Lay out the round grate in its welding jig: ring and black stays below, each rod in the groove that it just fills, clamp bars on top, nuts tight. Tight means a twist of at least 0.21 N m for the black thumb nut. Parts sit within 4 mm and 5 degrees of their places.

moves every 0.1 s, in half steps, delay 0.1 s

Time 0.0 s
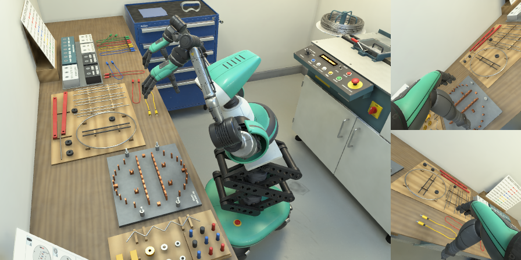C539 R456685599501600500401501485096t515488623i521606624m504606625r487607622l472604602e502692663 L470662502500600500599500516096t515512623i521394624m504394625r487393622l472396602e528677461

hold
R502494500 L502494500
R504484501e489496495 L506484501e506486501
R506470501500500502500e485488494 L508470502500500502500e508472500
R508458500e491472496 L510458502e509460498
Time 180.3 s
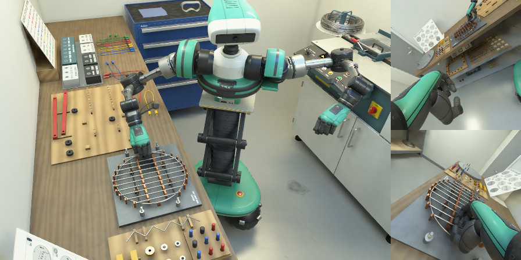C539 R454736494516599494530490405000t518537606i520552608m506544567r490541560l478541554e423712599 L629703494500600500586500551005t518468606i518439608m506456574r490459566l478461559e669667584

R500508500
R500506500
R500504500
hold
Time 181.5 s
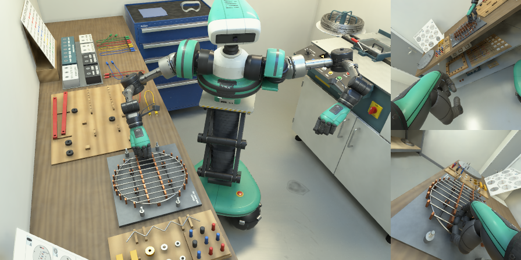C539 R454737494516599494530490405000t518535606i520554608m506544567r490541560l478541554e423712599 L629703494500600500586500551005t518468606i518439608m506456574r490459566l478461559e669667584

Rt500497500i499507500m500499504r500499503l500500502
Rt500499500m500499505r500498503
Rt500501500i499502500m500500505r500499503
Rl500500502
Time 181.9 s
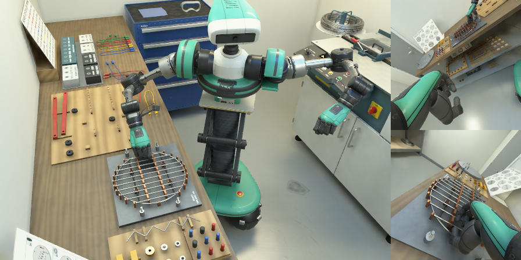C539 R454737494516599494530490405004t518533606i518561608m506543572r490539563l478541556e423712599 L629703494500600500586500551005t518468606i518439608m506456574r490459566l478461559e669667584

Rr500500502
Rm500500501
Rr500500502l501500501
Rr500501501
Rl501499501
Re491480504
R502500500e480456506
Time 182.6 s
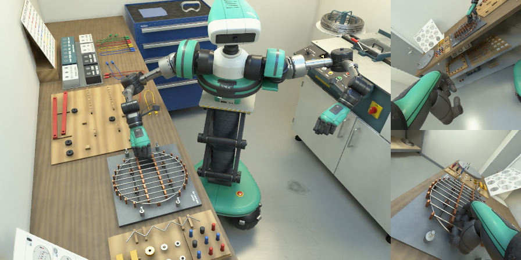C539 R454737494516599494530490405004t517533606i518561608m506543574r490540566l478540559e423712599 L629703494500600500586500551005t518468606i518439608m506456574r490459566l478461559e669667584

Rl500499501e478446507
Re482450506
Re485452505
Re487456503
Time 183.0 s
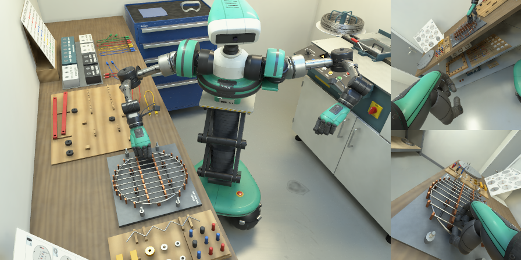C539 R454738494515599494530490405004t517533606i518561608m506543574r490540566l478539560e418700600 L629703494500600500586500551005t518468606i518439608m506456574r490459566l478461559e669667584

Re491464502
Re494466501
Re494468501
Re496474501
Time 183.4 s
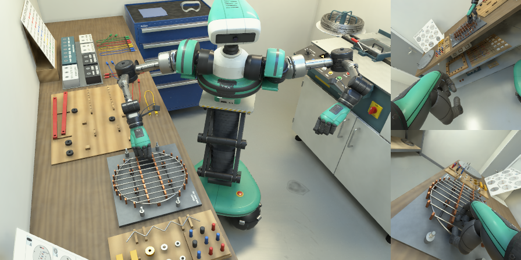C539 R454738494515599494530490405004t517533606i518561608m506543574r490540566l478539560e417694600 L629703494500600500586500551005t518468606i518439608m506456574r490459566l478461559e669667584

hold
hold
hold
hold
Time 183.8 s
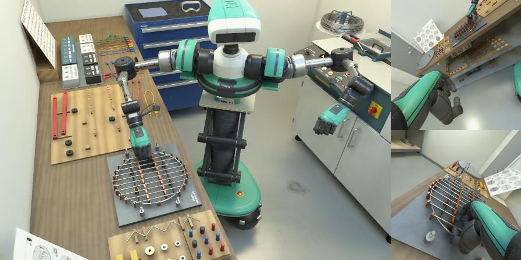C539 R454738494515599494530490405004t517533606i518561608m506543574r490540566l478539560e417690600 L629703494500600500586500551005t518468606i518439608m506456574r490459566l478461559e669667584

R500488500
R500476500
R500460500
R500450502
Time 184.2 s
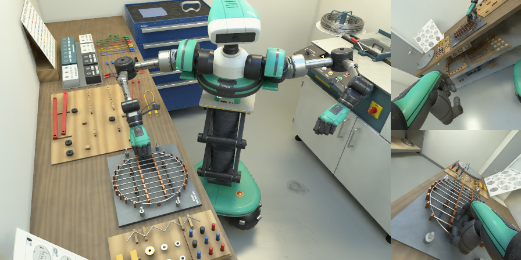C539 R454735494515599494530490405004t517533606i518561608m506543574r490540566l478539560e416690600 L629703494500600500586500551005t518468606i518439608m506456574r490459566l478461559e669667584

R500454502
R500464500
R500480500
hold
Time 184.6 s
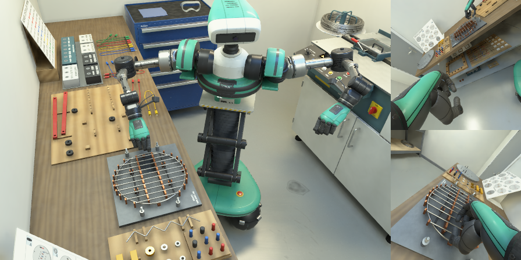C539 R454726494515599494530490405004t517533606i518561608m506543574r490540566l478539560e416689600 L629703494500600500586500551005t518468606i518439608m506456574r490459566l478461559e669667584

hold
hold
Rt500499502i500501502m500500501
Rt500493509i498510511m499501510
Rt500478517i500526517m498514535
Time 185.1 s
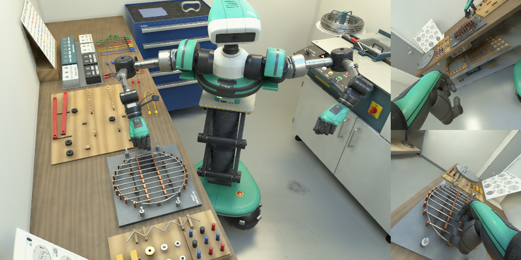C539 R454725494515599494530490405007t517531609i518563612m506543576r490540566l478539560e416688600 L629703494500600500586500551005t518468606i518439608m506456574r490459566l478461559e669667584

Rt500465516i504538513m499537547
Rt499464509i507534505m499558540
Rt499476501i506519499m501545518
Rt498488498i503507499m502527502
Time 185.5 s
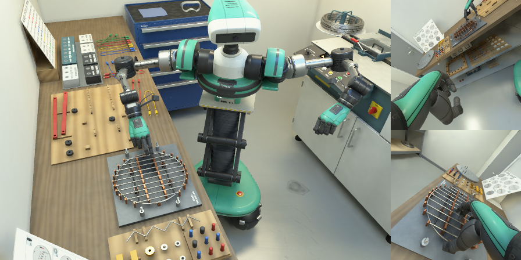C539 R454725494515599494530490405092t517493624i523605625m505594626r490540566l478539560e416688600 L629703494500600500586500551005t518468606i518439608m506456574r490459566l478461559e669667584

Rm502512499
Rm501508500
Rt499506501i500498500m500496500
R493490504500504500500t500512501i500491501m500488500
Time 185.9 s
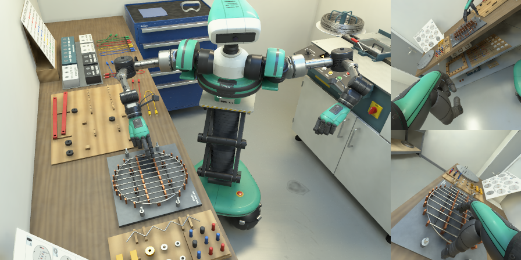C539 R454725494515599494530490405096t515489623i523605624m506606625r490540566l478539560e416688600 L629703494500600500586500551005t518468606i518439608m506456574r490459566l478461559e669667584

R483482510500508500500t500516501i500488501m500488500
R457482525500516502500t500513500i500488500m500488500
R429490539501526502500t500512500i500489500m500488500
R413496550501530502500t500514500i500489500m500488500
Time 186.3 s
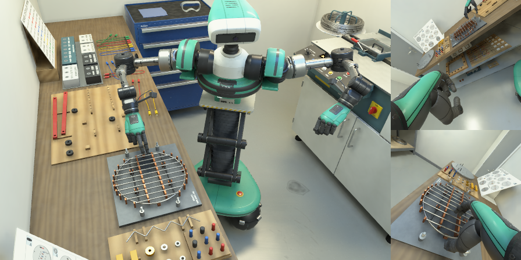C539 R445722499514599493518490402067t515507624i523590625m506588625r490540566l478539560e416683608 L629703494500600500586500551005t518468606i518439608m506456574r490459566l478461559e669667584

R408500553501532502500t500515500i501488500m500488500
R408502553503532503500t500512500i500489500m500488500e509460566
R408502551503532503500t500509500i500488500m500488500e513468558
R408500551501532502500t500498500i500499500m500499500
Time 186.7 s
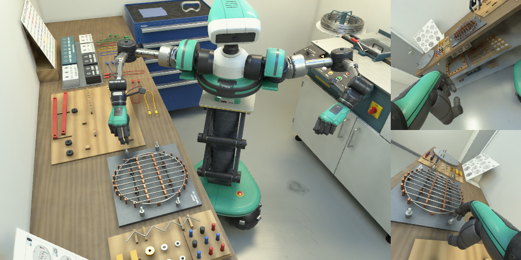C539 R425723510510599491495492400037t515522624i523576626m506573625r490540566l478539560e418674622 L629703494500600500586500551005t518468606i518439608m506456574r490459566l478461559e669667584

R406498552503532503500t500503499i500497499m500498499r500500499l501500499
R406500552503532503500t500501500i500496500m500497500r500500501l501500500
R408500551503532503500t500503500i500495500r500500501
R408502551504532501500t500503500i500496500r500500501
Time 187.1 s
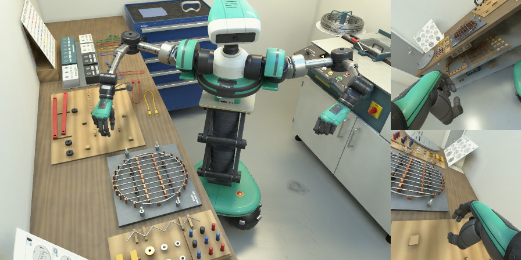C539 R407722519506599491474493404033t515523624i524572625m506570625r490540566l479539559e420669630 L629703494500600500586500551005t518468606i518439608m506456574r490459566l478461559e669667584

R406502552504532501500i500499500m500499500r500500499
R406500552503532503500t500507499i500497499m500498499r500500497l500500498
R408500551503532503500t500499500i501500500m500499500r500500499l500500499
R406500550503532503500t500503500i500498500m500498500
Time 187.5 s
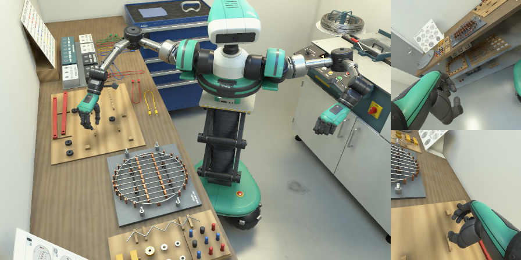C539 R385723532503600492449495414025t515528624i524568625m506567625r490540565l479539559e424665636 L629703494500600500586500551005t518468606i518439608m506456574r490459566l478461559e669667584

R406500550504532501500t500497501i500500501m500501501r500500502l500500501
R406500552504532501500r500500501
R408500553504534501500e497506495
R408500551504534501500
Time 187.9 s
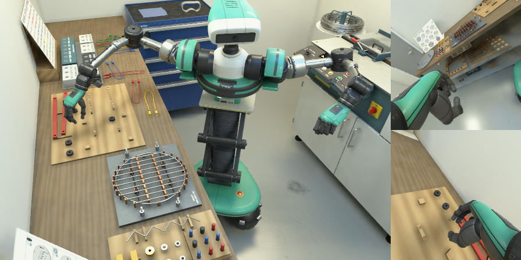C539 R364723543501600495430497429028t515525625i524568626m506568626r490540566l479539559e424664635 L629703494500600500586500551005t518468606i518439608m506456574r490459566l478461559e669667584

R406500550504532501500
R406500550504532501500
R406502550504532501500
R411502547504530501500
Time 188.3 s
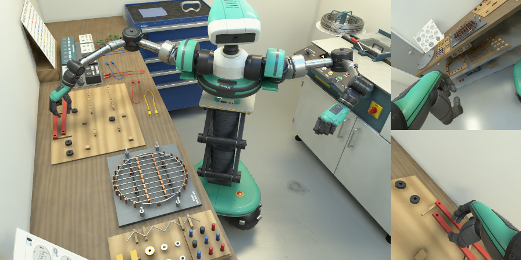C539 R344723554501600497415499447028t515525625i524568626m506568626r490540566l479539559e421667631 L629703494500600500586500551005t518468606i518439608m506456574r490459566l478461559e669667584

R420500543504528501500
R439500533504522501500
R456502523504516501500
R472500514501508502500
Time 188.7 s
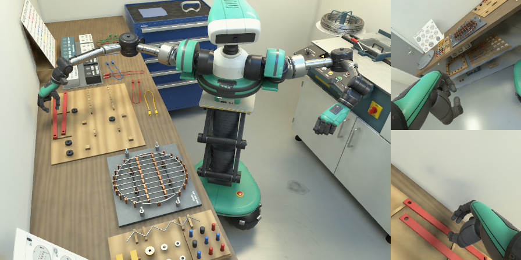C539 R331723561501600499408501461028t515525625i524568626m506568626r490540566l479539559e419671626 L629703494500600500586500551005t518468606i518439608m506456574r490459566l478461559e669667584

R484498509500504502500
R490500506
R493500503
hold
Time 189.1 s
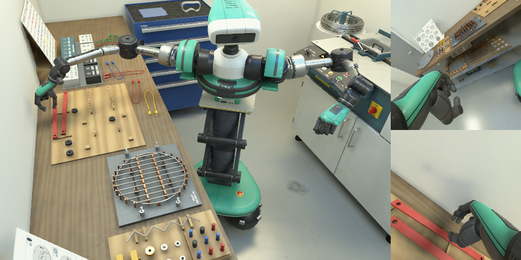C539 R328724563500600499407500464028t515525625i524568626m506568626r490540566l479539559e418673623 L629703494500600500586500551005t518468606i518439608m506456574r490459566l478461559e669667584

hold
hold
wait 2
R505510503500502500500
R511522507
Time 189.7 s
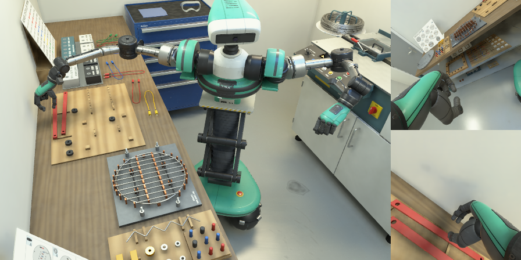C539 R328724563500600499407500464028t515525625i524568626m506568626r490540566l479539559e418672624 L629703494500600500586500551005t518468606i518439608m506456574r490459566l478461559e669667584

R512536509500504500500
R514544509
R510540509500502500500
R505530503500502500500
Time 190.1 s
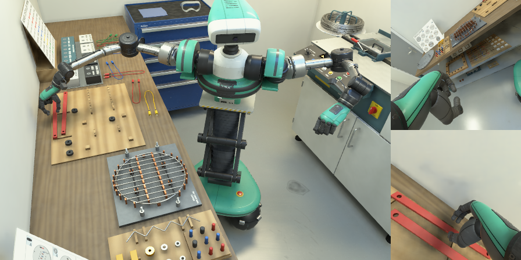C539 R330732565500600500406500466028t515525625i524568626m506568626r490540566l479539559e419671626 L629703494500600500586500551005t518468606i518439608m506456574r490459566l478461559e669667584

R502520500
R500514500
R500508500
R500504500
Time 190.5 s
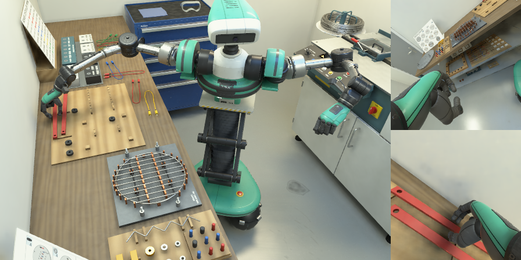C539 R331736565500600499406500467028t515525625i524568626m506568626r490540566l479539559e419671626 L629703494500600500586500551005t518468606i518439608m506456574r490459566l478461559e669667584

R500502500
hold
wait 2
R500502500
R500506500
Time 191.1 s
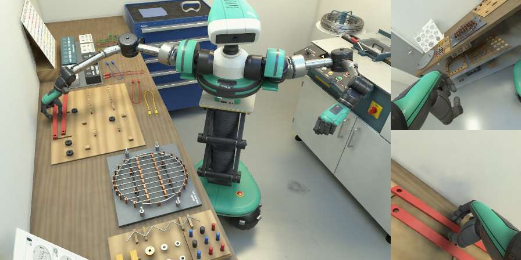C539 R330736565500600499406500467028t515525625i524568626m506568626r490540566l479539559e419671626 L629703494500600500586500551005t518468606i518439608m506456574r490459566l478461559e669667584

R500508500
R500508500
R500508500
R500510500
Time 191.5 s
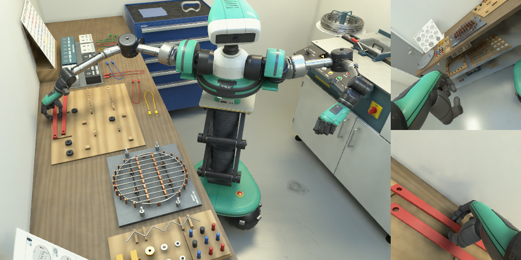C539 R330738565500600499406500467028t515525625i524568626m506568626r490540566l479539559e419672625 L629703494500600500586500551005t518468606i518439608m506456574r490459566l478461559e669667584

hold
R500500500
hold
hold
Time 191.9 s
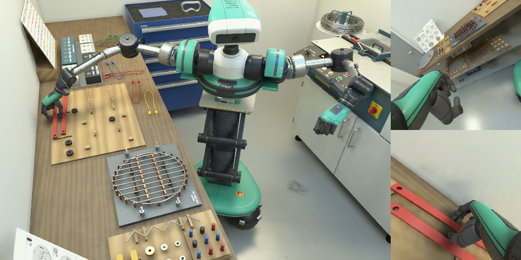C539 R331738565500600499406500467028t515525625i524568626m506568626r490540566l479539559e419672625 L629703494500600500586500551005t518468606i518439608m506456574r490459566l478461559e669667584

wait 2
Rt499500500
R500498500
R500496500
R500494500t500505500i500494500m500495500
R502494500t500506500i500493500m500494500
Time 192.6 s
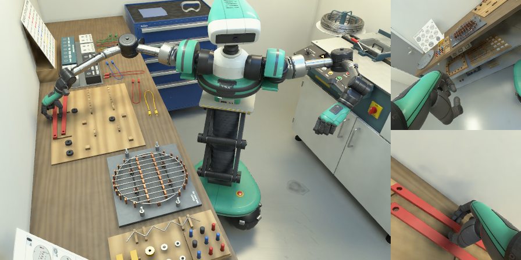C539 R330738565500600500406500467028t514525625i524568626m506568626r490540566l479539559e419672625 L629703494500600500586500551005t518468606i518439608m506456574r490459566l478461559e669667584

Ri500493500
Rt500505500i500493500m500494500
Rt500505500i500498500m500494500
R500500500t501500500i500499499m500494500
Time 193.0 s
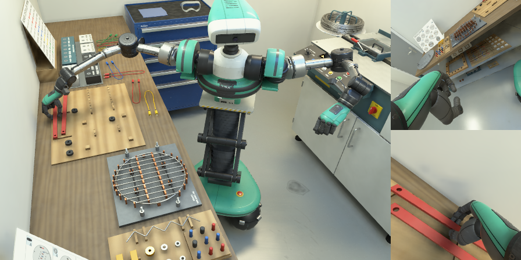C539 R331737565500600499406500467016t515531625i524562626m506562626r490540566l479539559e419671626 L629703494500600500586500551005t518468606i518439608m506456574r490459566l478461559e669667584

Rt501507498i499494498m500497498
Rt502515495i498490497m499494496r500500497l501501498
Rt502524491i498488496m499491494
Rr500500497l501500497
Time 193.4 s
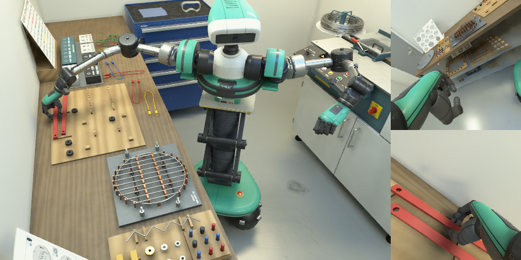C539 R331737565500600499406500467013t515532625i524559626m506560625r490540564l479540558e419671626 L629703494500600500586500551005t518468606i518439608m506456574r490459566l478461559e669667584

Ri498488496r500500497l501500498
Rt502522492m500490496r500500497l500500498
Rr500500497l500500498
hold
Rr500501497l500501498
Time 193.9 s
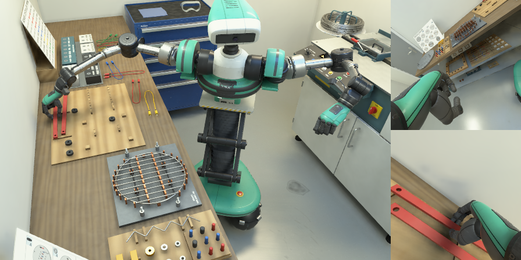C539 R331737565500600499406500467012t515532624i524560626m507560625r490540560l479540555e419671626 L629703494500600500586500551005t518468606i518439608m506456574r490459566l478461559e669667584

R500498500
R500492500r500501497l500501498
R500480500
R500464500r500501498l500501498
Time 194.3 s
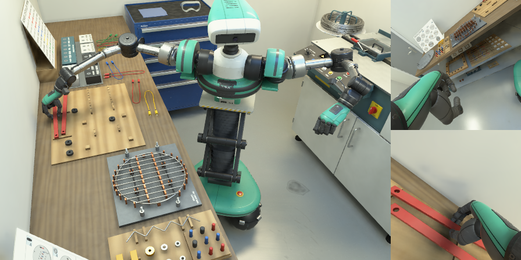C539 R331736565500600500406500467012t514532624i524559626m507560625r490541557l478541553e419671626 L629703494500600500586500551005t518468606i518439608m506456574r490459566l478461559e669667584

R507448497
R526432485
R548432470r499502499
R572456453
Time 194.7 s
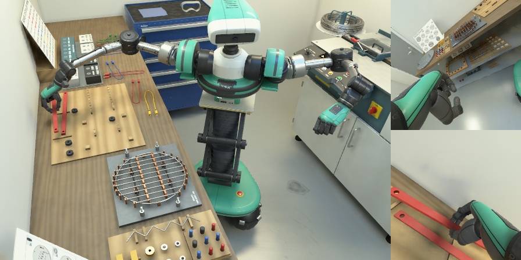C539 R334725563500600499406500467012t514532624i524559626m507560626r490542556l478542551e420669628 L629703494500600500586500551005t518468606i518439608m506456574r490459566l478461559e669667584

R590482441
R596496438
R596498438
R597500436
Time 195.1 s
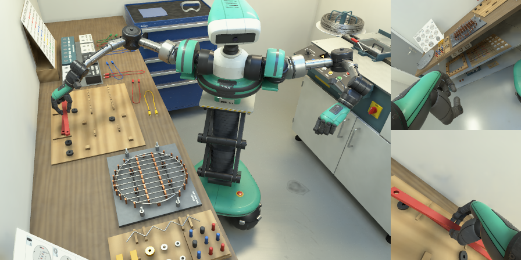C539 R353721551499600500406499467012t514532624i524559626m507560626r490543556l478542551e422664631 L629703494500600500586500551005t518468606i518439608m506456574r490459566l478461559e669667584

R595500436
R594500438
R596498438
R596498438
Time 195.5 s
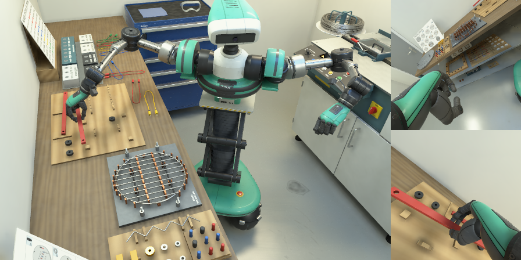C539 R373721537499600500406499467012t514532624i524559626m507560626r490543556l478542551e421664629 L629703494500600500586500551005t518468606i518439608m506456574r490459566l478461559e669667584

R594498438
R594500438
R595500436
R595498436
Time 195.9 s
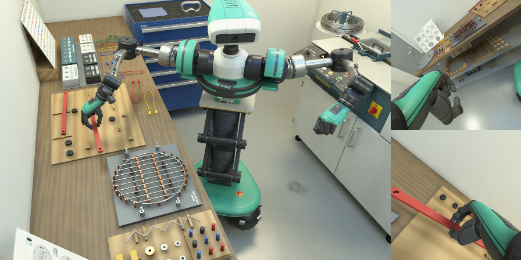C539 R397722522500600499406499467012t514532624i524559626m507560626r490543556l478542551e417676617 L629703494500600500586500551005t518468606i518439608m506456574r490459566l478461559e669667584

R594498438
R596500438e503572406
R596500438e513562400
R596498438e522554398
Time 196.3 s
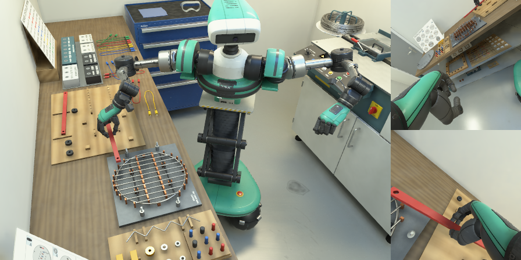C539 R417721509500600500406499467012t514532624i524559626m507560626r490543556l478542551e417692598 L629703494500600500586500551005t518468606i518439608m506456574r490459566l478461559e669667584

R596500438502500499500e530546398
R594498438t504522492e538536398
R594498438500500500500e541516405
R596500438e537486412
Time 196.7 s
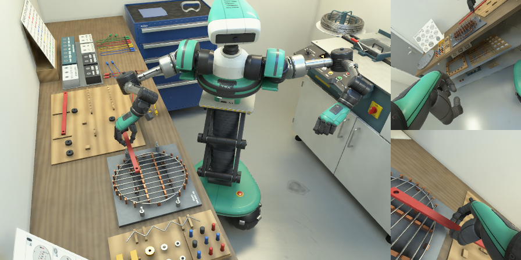C539 R435721497500600501406500467012t515532624i524559626m507560626r490543556l478542551e422699581 L629703494500600500586500551005t518468606i518439608m506456574r490459566l478461559e669667584

R596498438e536464416
R594498438e541462419
R594500438e551468421
R592504441e558478427
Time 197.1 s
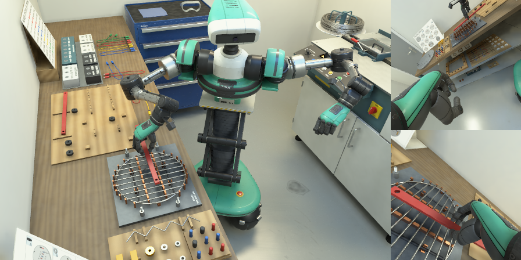C539 R456722484499600501406500467012t515532624i524559626m507560626r490543556l478542551e431694562 L629703494500600500586500551005t518468606i518439608m506456574r490459566l478461559e669667584

R582506447e558480437
R565508460e545478455
R543506473e531478472
R526504484e518482484
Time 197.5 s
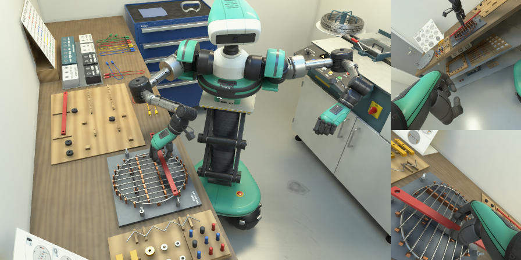C539 R472723473499600501406500467012t515532624i524559626m507560626r490543556l478542551e443689549 L629703494500600500586500551005t518468606i518439608m506456574r490459566l478461559e669667584

R515502489e511486490
R510502494e505490495
R505500497e502490499
Re500494500
